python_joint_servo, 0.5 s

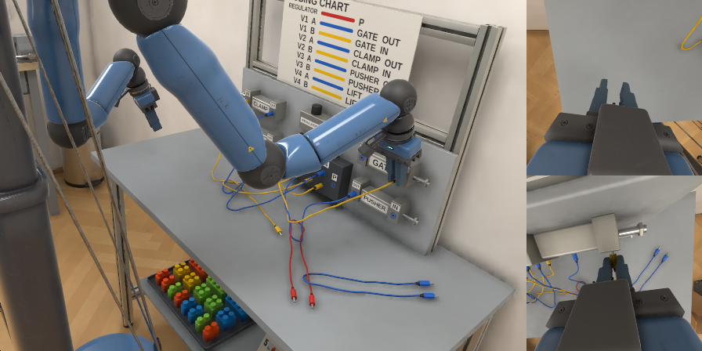R joints 17 28 90 6 -100 -15, 631 -364 213, 33 0 -94, 0 -100 0, 12. L joints 38 -8 122 15 -100 -45, 385 380 128, 34 -7 -94, -19 -98 0, 25. Torso joints 763. Base. Camera -244 -858 702, 59 65 -48, 77 -64 8
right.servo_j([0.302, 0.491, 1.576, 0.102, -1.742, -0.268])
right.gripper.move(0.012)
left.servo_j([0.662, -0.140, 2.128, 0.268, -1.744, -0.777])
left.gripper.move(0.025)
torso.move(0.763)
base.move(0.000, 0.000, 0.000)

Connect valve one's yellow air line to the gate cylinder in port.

right.servo_j([0.294, 0.529, 1.504, 0.099, -1.706, -0.265])
right.gripper.move(0.000)
left.servo_j([0.655, -0.135, 2.121, 0.264, -1.743, -0.771])
